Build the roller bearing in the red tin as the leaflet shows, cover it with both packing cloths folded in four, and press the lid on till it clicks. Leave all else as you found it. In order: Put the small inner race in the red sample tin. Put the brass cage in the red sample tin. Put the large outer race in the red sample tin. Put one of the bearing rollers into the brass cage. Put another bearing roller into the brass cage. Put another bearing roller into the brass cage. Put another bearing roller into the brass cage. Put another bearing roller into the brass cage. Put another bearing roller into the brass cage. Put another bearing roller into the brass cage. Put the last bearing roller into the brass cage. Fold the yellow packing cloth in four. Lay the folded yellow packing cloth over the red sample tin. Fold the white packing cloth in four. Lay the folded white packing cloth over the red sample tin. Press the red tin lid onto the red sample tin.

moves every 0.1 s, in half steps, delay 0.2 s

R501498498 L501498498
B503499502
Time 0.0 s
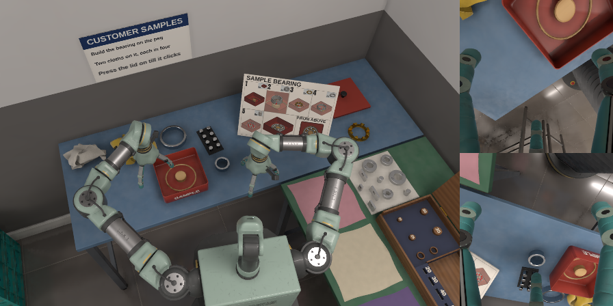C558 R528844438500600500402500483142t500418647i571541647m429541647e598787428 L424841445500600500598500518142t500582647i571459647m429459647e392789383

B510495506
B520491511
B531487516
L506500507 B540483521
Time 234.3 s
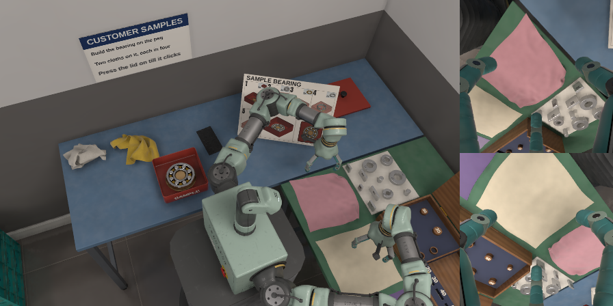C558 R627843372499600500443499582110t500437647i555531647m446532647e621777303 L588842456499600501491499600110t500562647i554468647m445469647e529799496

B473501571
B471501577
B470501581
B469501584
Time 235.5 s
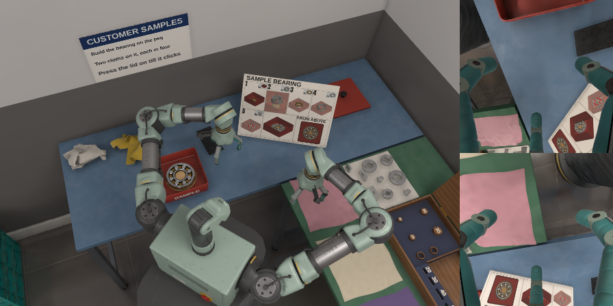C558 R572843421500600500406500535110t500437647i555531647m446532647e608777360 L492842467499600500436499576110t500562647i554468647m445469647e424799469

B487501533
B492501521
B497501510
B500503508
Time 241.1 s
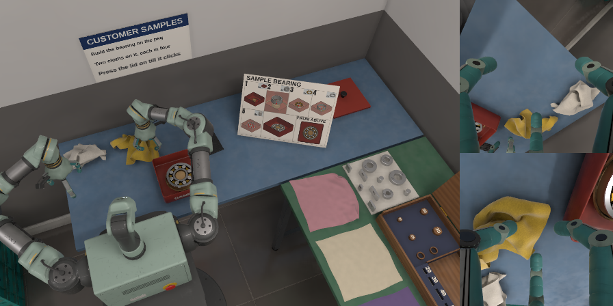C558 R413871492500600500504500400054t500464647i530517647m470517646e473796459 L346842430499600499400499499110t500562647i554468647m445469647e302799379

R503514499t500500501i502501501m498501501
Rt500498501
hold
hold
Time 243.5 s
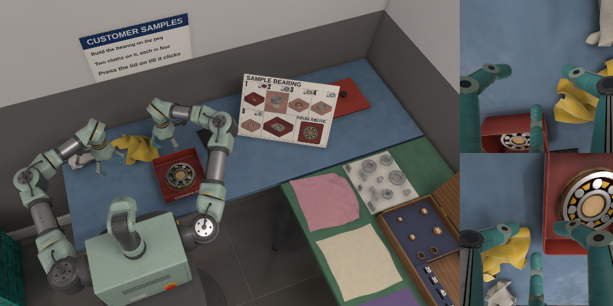C558 R435860487500600500481500402050t500467646i529517647m471517647e496787456 L376863464499600499436500576071t500544647i538478647m463479647e331805408

R537484486498516499500 L541544539500536500500i497502500m503502500
R531486486498512499500 L544556542500532500500t500495499i495503499m506503499
R526488488498510499500 L544562538502526501500t500489497i487507496m512507496
R521490491500508500500 L536558530503522499500t500498500i499500500m501500500
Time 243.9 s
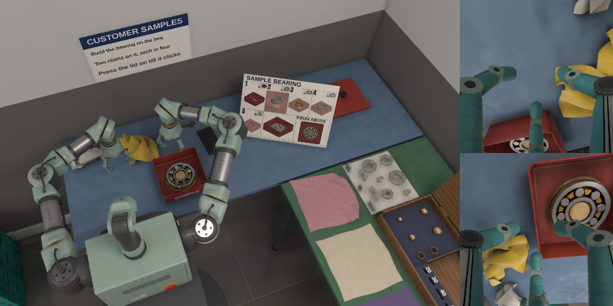C558 R443858485500600500471500404050t500467646i529517647m471517647e504786454 L382869471499600499455501589059t500538646i532482647m468482647e340808413

R515490493 L525542520503518499500t500496500i494503499m506503499
R509492493501504498500 L515528512501512498500t500502502i504498502m496498502
R504494495 L507514505500508500500
hold
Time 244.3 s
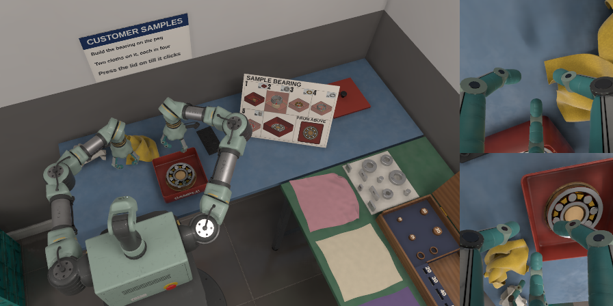C558 R447856484500600500466500406050t500467646i529517647m471517647e509785452 L389879477499600499467501594045t500532646i525485646m474485645e351814417

hold
hold
hold
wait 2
R497496497 L496496494
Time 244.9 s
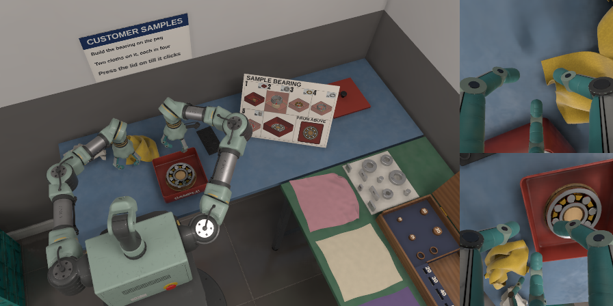C558 R447856484500600500466500406050t500467646i529517647m471517647e509785452 L389880477499600499469501595051t500533647i529484647m471484647e352815418

hold
hold
L499498497
hold
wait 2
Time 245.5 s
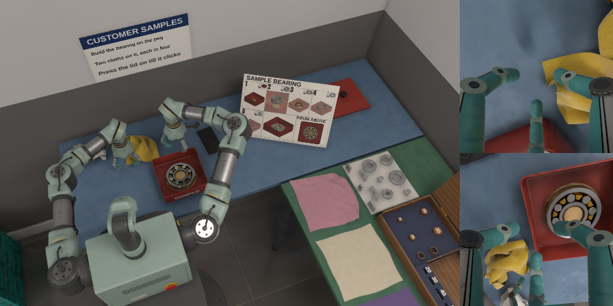C558 R447856484500600500466500406050t500467646i529517647m471517647e508785452 L389880477499600499469501595051t500533647i529484647m471484647e352815418

L499500497
L499502497
L501506498
L501510496
L501512496
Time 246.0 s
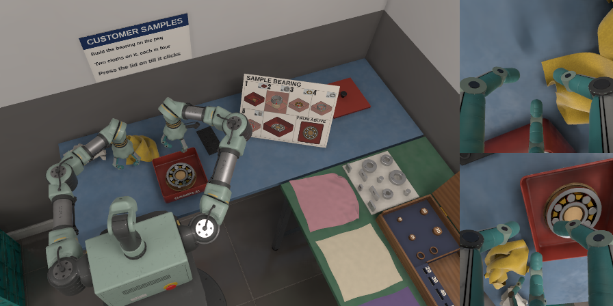C558 R447856484500600500466500406050t500467646i529517647m471517647e508785452 L389881477499600499469501595051t500533647i529484647m471484647e352815418

L501512496
L501512496
L501512496
L500512496
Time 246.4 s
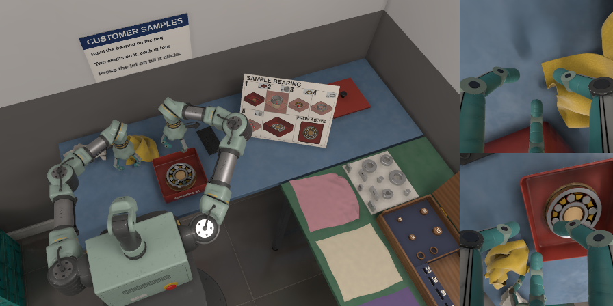C558 R447856484500600500466500406050t500467646i529517647m471517647e508785452 L389883477499600499469501595051t500533647i529484647m471484647e352816418

L499512497
L499512497
L499512497
L500512496
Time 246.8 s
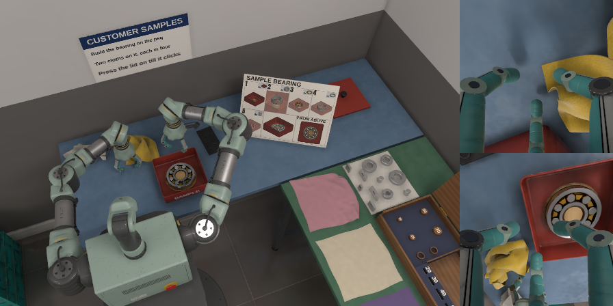C558 R447856484500600500466500406050t500467646i529517647m471517647e508785452 L389886477499600499469501595051t500533647i529484647m471484647e353818418

L500510496
L500508496
L499506497
hold
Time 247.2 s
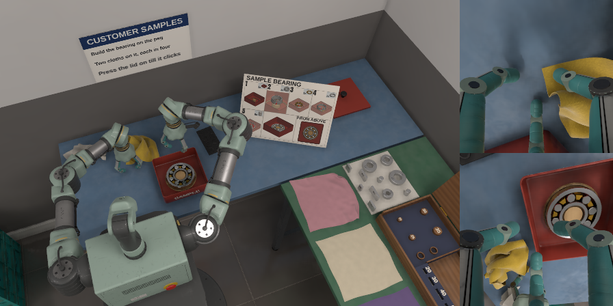C558 R447856484500600500466500406050t500467646i529517647m471517647e508785452 L389888477499600499469501595051t500533647i529484647m471484647e353819418

L499496497t500501500
hold
hold
L500498496
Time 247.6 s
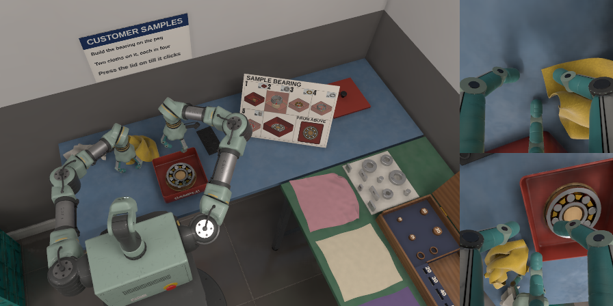C558 R447856484500600500466500406050t500467646i529517647m471517647e508785452 L389888477499600499469500595050t500533646i529484647m471483646e353819418

hold
hold
hold
L498500495
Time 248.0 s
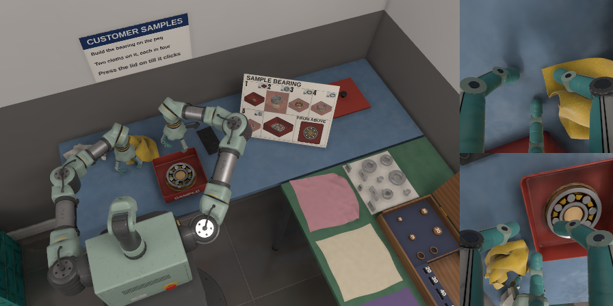C558 R447856484500600500466500406050t500467646i529517647m471517647e508785452 L389888477499600499469501595051t500534646i529484647m471483647e353819418

L496502492
L494502487
L492502482
L489502479t500500501
L487502478
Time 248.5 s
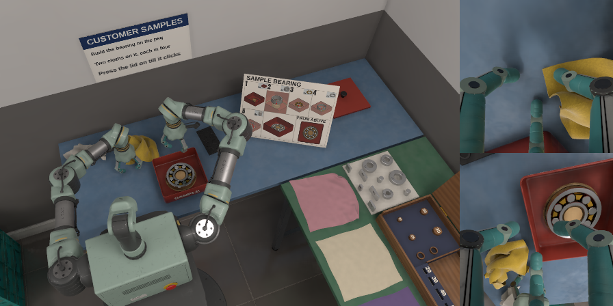C558 R447856484500600500466500406050t500467646i529517647m471517647e508785452 L389888476499600499469500595051t500534646i529484647m471484646e352820417

L486502475
L486504475
L486504475
L486504475
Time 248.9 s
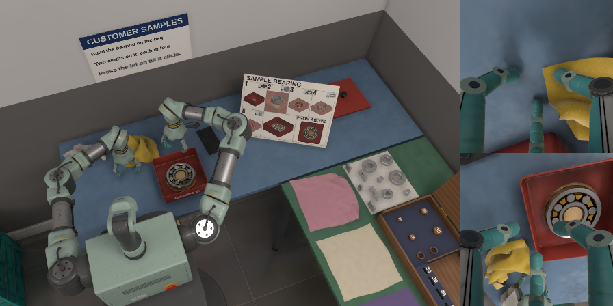C558 R447856484500600500466500406050t500467646i529517647m471517647e508785452 L387888473499600500469500595051t500534647i529484647m471484647e347820416

L486502474
L486502474
L486504474
L486504475
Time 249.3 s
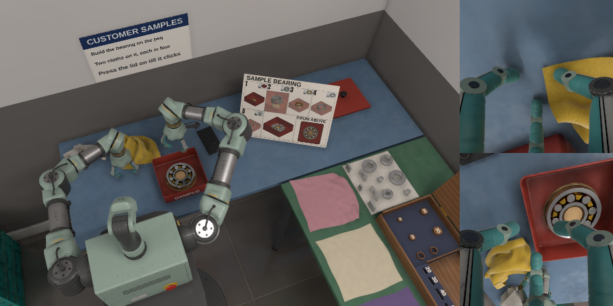C558 R447856484500600500466500406050t500467646i529517647m471517647e508785452 L386888470499600500469500595051t500534647i529484647m471484647e343820414

L486504474
L486502474t500500499
L486504474
L488502476t500499500
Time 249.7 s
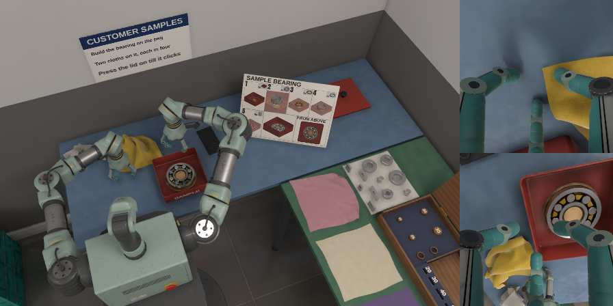C558 R447856484500600500466500406050t500467646i529517647m471517647e508785452 L384888467499600500469500595051t500534647i529484647m471484647e340820413

L487502478
L488502481
L491504484m501499500
L492504486
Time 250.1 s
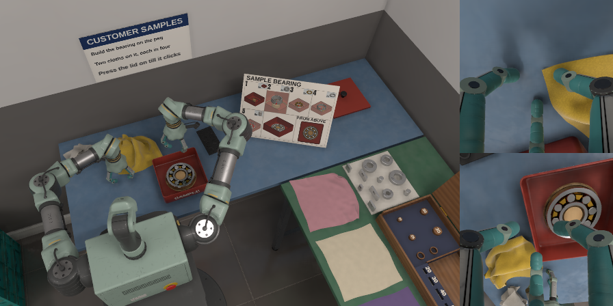C558 R447856484500600500466500406050t500467646i529517647m471517647e508785452 L382888463499600500469500595051t500533646i529484647m471484646e336820411

Lm501499500
Lt500501500
hold
hold
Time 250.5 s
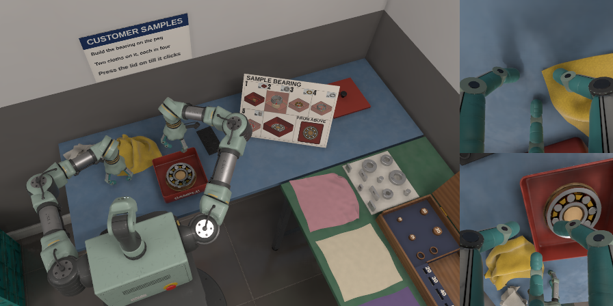C558 R447856484500600500466500406050t500467646i529517647m471517647e508785452 L381888462499600500469500595050t500533646i529484647m471483646e335820410

Lm500499501
L499498497500500500500
L499496497
L497496497
L499490497
L499480502500498500500m499499500
L502476511
L506478524500496500500m500500499
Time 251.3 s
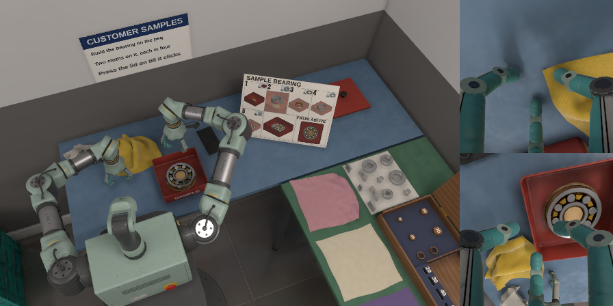C558 R446856484500600500466500406050t500467646i529517647m471517647e508785452 L381887462499600499469500595051t500534646i529484647m471483647e335819410

L508484531500494500500
L508490535500494500500m500501500
L508492537501494498500
L508496537501494498500
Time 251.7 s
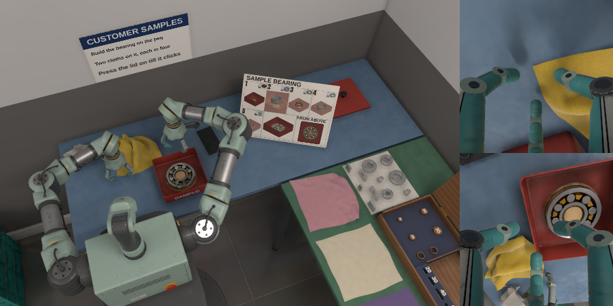C558 R447856484500600500466500406050t500467646i529517647m471517647e509785452 L382885467499600499466501594051t500534646i529484647m471483646e339817412

L508504531
L505514521
L502518511502498501500
L499516504
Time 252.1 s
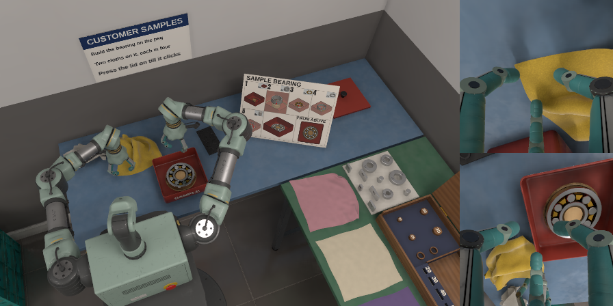C558 R447856484500600500466500406050t500467646i529517647m471517647e508785452 L383885472500600499464501593051t500534646i529484647m471483647e343817414

L498510499
hold
hold
hold
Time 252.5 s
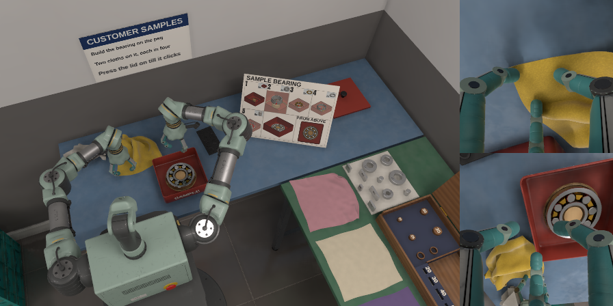C558 R447856484500600500466500406050t500467646i529517647m471517647e508785452 L383888473500600500463500593051t500534646i529484647m471483647e345819415

hold
L501500498
L499504497
L500508496
L500510496
hold
L499508497i500499500
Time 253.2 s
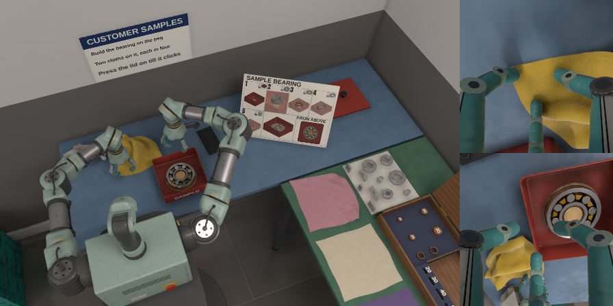C558 R447856484500600500466500406050t500467646i529517647m471517647e508785452 L384888474500600500463500593051t500534646i529484646m471484646e345820415

L497506497
hold
hold
Li500499501
Lm499500501
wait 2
Lt500499500i499500500m501500500
L499506497500500500500t500492498i489506497m511506497
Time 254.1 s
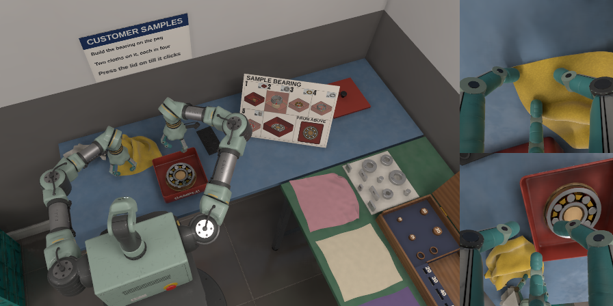C558 R447856484500600500466500406050t500467646i529517647m471517647e508785452 L383888474500600500463500593051t500534646i529484647m471483646e345820415

Lt500484495i480511492m519511492
Lt500482494i478513490m522513490
Lt500486495i483510492m517510492
L500500496t500494499i494504499m506504499
L500502496t500500502i502499504m498499504
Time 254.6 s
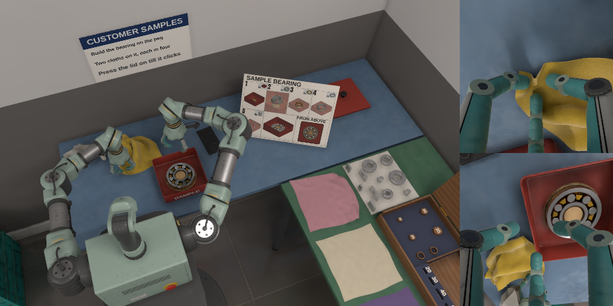C558 R446856484500600500466500406050t500467646i529517647m471517647e508785452 L383889474500600500463500593010t500517641i509495639m490494638e345820415

L500504496t500503503i505497505m495497505
L500508496t500503503i505497505m495497505
Lt500501503
Lt500502504m498499503
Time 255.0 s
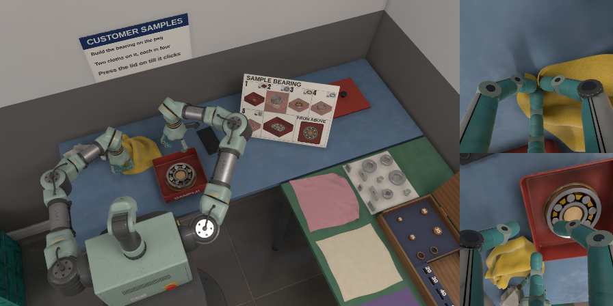C558 R447856484500600500466500406050t500467646i529517647m471517647e508785452 L383889474500600500463500593009t500515642i509495642m490495642e345820415

L500508496i503498503m497498503
L500508496
L500508496t500507502i505497502m495497502
L500506496t500511503i509494503m491495503
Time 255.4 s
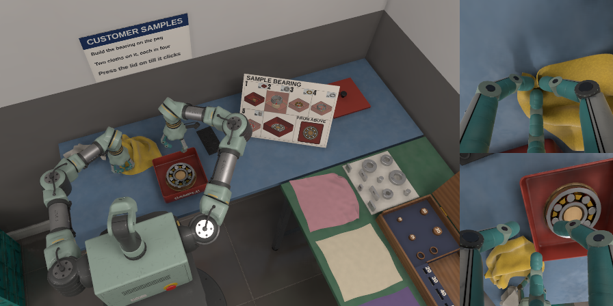C558 R447856484500600500466500406050t500467646i529517647m471517647e508785452 L383889474500600501463499593009t500513644i511494644m489494644e345820415

Lt500513503i512493503m489493503
Lt500512503i512493503m488493503
L498506495t500511503i511494503m489493503
Lt500511503i510494503m490493503
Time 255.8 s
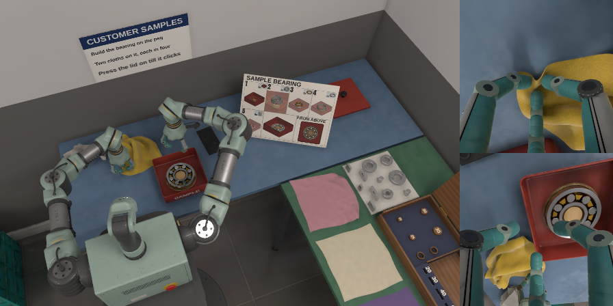C558 R447856484500600500466500406050t500467646i529517647m471517647e508785452 L384889474500600500463500593018t500518644i515491645m486492645e345820415

L498506495t500510503i509495503m490493503
Lt500504501i503498501m497498501
Lt500495499i493504498m508504498
L497506497t500487496i484509493m517509493
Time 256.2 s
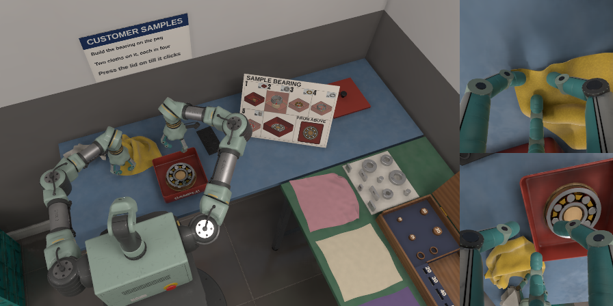C558 R447856484500600500466500406050t500467646i529517647m471517647e508785452 L384888474500600500463500593033t500524646i521488646m479488646e345820415

Lt500482493i478513488m522512488
Lt500486494i482510490m518510490
L500500496t500492497i490506495m510505495
L500500496t500497500i494502499m506502499
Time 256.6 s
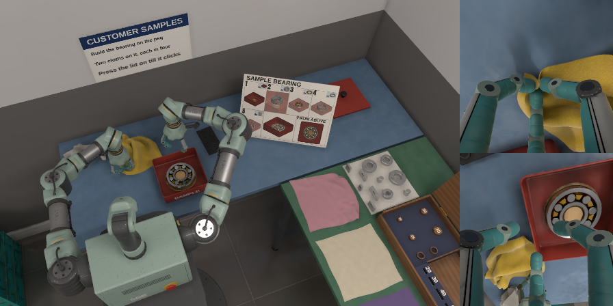C558 R446856484500600500466500406050t500467646i529517647m471517647e508785452 L383890474500600500463500593002t500510641i508497640m493497639e345820415

L500502496t500500501i497500500m502500500
L499504497t500501502i499499502m500499502
L499506497t500503502i501498502m498498502
Lt500504503i502497503m497497503
L500506496i503498502
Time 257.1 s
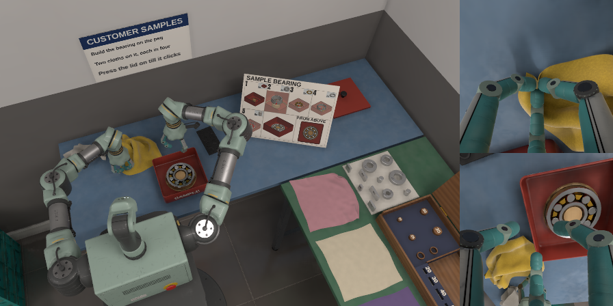C558 R447856484500600500466500406050t500467646i529517647m471517647e508785452 L383889474500600500463500593004t500510642i509495643m492496643e345820415

Lm497498502
L500506496t500505503i504497502m496497502
Lt500506503i505497503m496497503
Lt500501501i498500500m502501500
Lt500496499i492504496m508505496
Lt500493497i488506494m511507493
L500504496t500490495i485508491m514508490
Lt500490494i483509489m516509489
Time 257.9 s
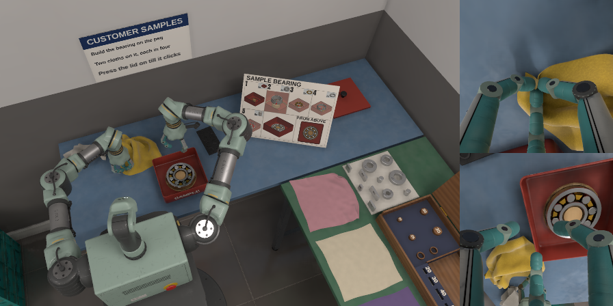C558 R447856484500600500466500406050t500467646i529517647m471517647e508785452 L383889474500600500463500593003t500509643i509495643m493496643e345820415

L500506496
hold
Lt500490495
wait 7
L500498496
L500496496
L500488496
L500478496t500489494m517509489
L500466496
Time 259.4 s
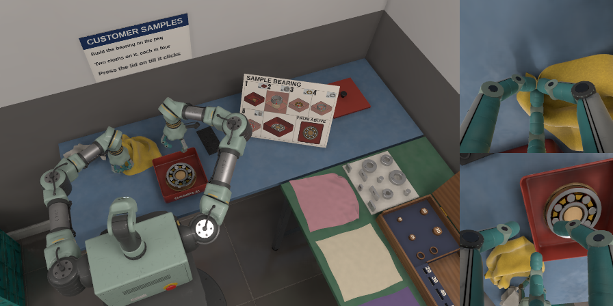C558 R447856484500600500466500406050t500467646i529517647m471517647e508785452 L384889474500600500463500593001t500509643i508496643m493497643e345820415

L499454497i483509489
L501446498i482509489
L501438498
L502430501t500488494
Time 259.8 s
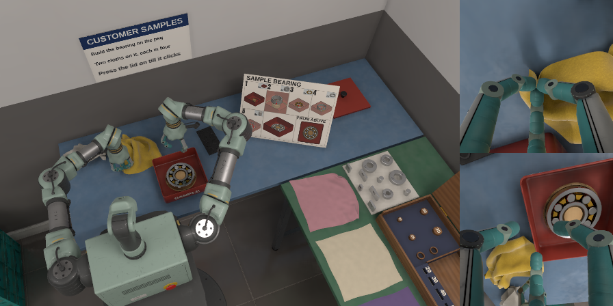C558 R447856484500600500466500406050t500467646i529517647m471517647e508785452 L384884474500600500463500593001t500509643i509497643m494497643e345816415

L502422501
L501416503i482509488m517509488
L500412504m518509487
L502412505t500488493i481509487
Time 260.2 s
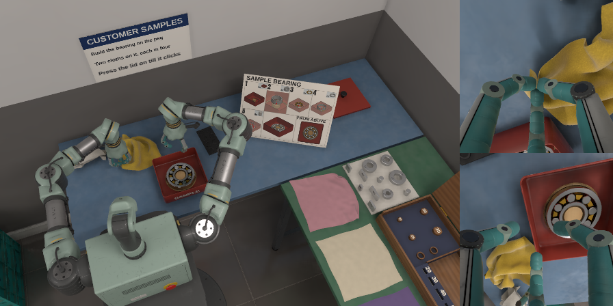C558 R447856484500600500466500406050t500467646i529517647m471517647e508785452 L384873474500600500463500593001t500509643i509496643m494497643e345808415

L502412505
L502412505
L500412504
L501410503
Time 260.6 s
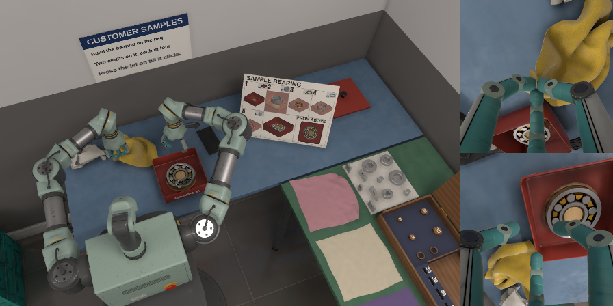C558 R447856484500600500466500406050t500467646i529517647m471517647e508785452 L384860475500600500463500593001t500509643i509496643m494497643e346801416

L501410498502500501500
L500410496513500500500
L498410495521500501500
L496410492530500500500
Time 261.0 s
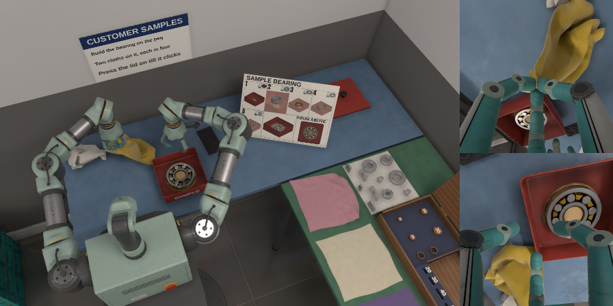C558 R447856484500600500466500406050t500467646i529517647m471517647e508785452 L385846476500600500463500593001t500509643i509496643m494497643e349791415

L497408490532502501500
L496410488532500501500e465466474
L495410490530500500500
L495412490530500500500
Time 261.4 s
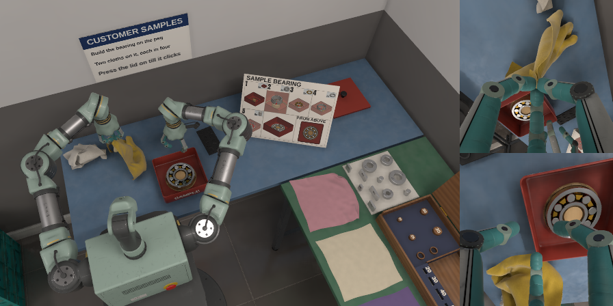C558 R446856484500600500466500406050t500467646i529517647m471517647e508785452 L384831476499599514463487592001t500509643i509496643m494497643e344782411

L497412490530500500500
L497412490529500502500
L497414490529500502500
L495420492527500502500
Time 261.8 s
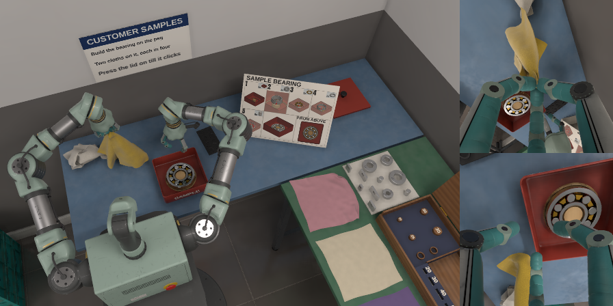C558 R447856484500600500466500406050t500467646i529517647m471517647e508785452 L384814476498594533464469588001t500509643i509496643m494497643e338775405

L496428492523502500500
L496440494521502501500
L498448493517500500500
L498458495515500501500
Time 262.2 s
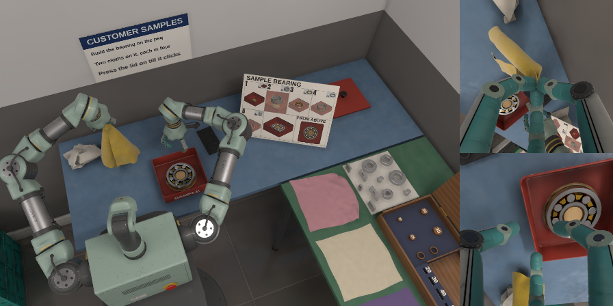C558 R447856484500600500466500406050t500467646i529517647m471517647e508785452 L384803475498589546464457583001t500509643i509496643m494497643e336770401

L498464495513500500500
L498472495510500502500
L498480495506500500500
hold
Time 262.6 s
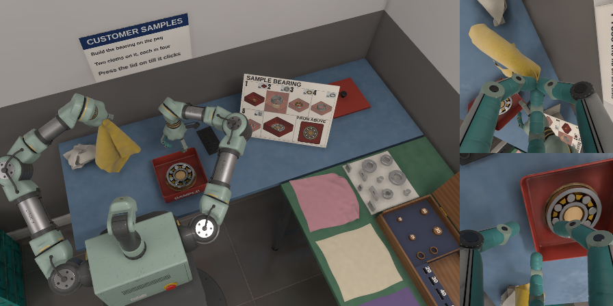C558 R447856484500600500466500406050t500467646i529517647m471517647e508785452 L383795475497584554465448578001t500509643i509496643m494497643e335767399

hold
hold
hold
hold
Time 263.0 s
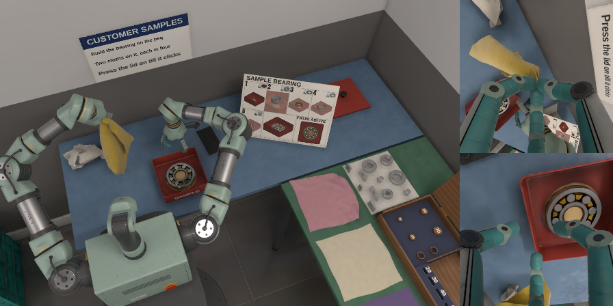C558 R447856484500600500466500406050t500467646i529517647m471517647e508785452 L383793475497583556465447577001t500509643i509496643m494497643e335766398

hold
hold
hold
hold
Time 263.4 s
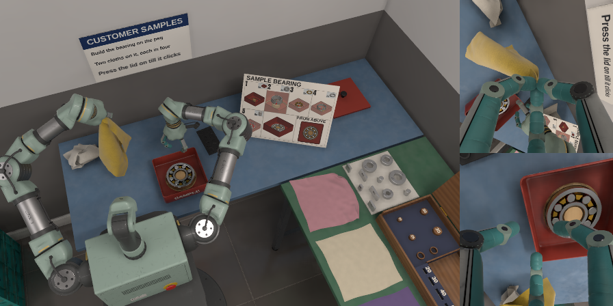C558 R447856484500600500466500406050t500467646i529517647m471517647e508785452 L383793475497583556465447577001t500509643i509496643m494497643e335766398

hold
hold
hold
hold
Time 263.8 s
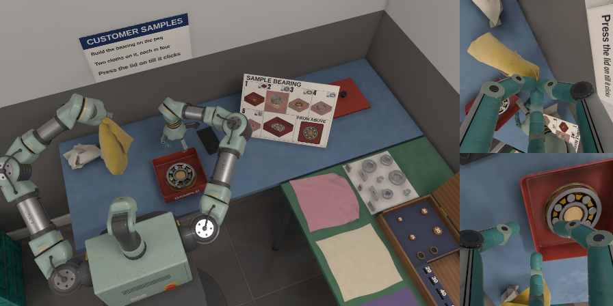C558 R447856484500600500466500406050t500467646i529517647m471517647e508785452 L383793475497583556465447577001t500509643i509496643m494497643e335766398

hold
hold
hold
hold
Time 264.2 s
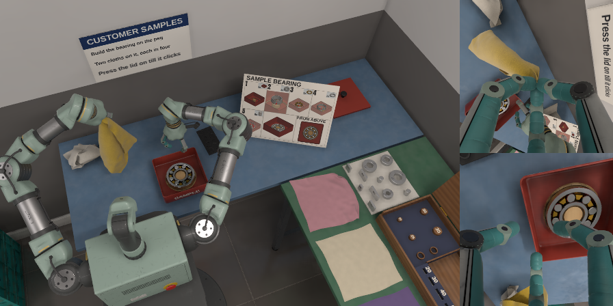C558 R447856484500600500466500406050t500467646i529517647m471517647e508785452 L383793475497583556465447577001t500509643i509496643m494497643e335766398

hold
hold
hold
hold
